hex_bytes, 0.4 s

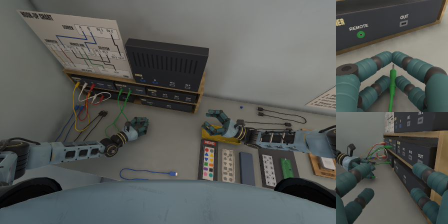R 186 575 288, -91 -9 41, 41 0 91, 50, tips 19 -33 131, 19 33 131, -19 33 131, -19 -33 131. L -124 675 321, 64 31 71, 74 0 -67, 0, tips 19 6 130, 19 -6 130, -19 -9 131, -19 12 131. Base. Head 0 60. Camera 1519, 0 87 49, 100 0 0

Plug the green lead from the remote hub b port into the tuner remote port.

8008008008008008008CF8008008008008008008008008008008008008947758C9A887FD727FFF80080080080080080080080080080081180B800800800800800
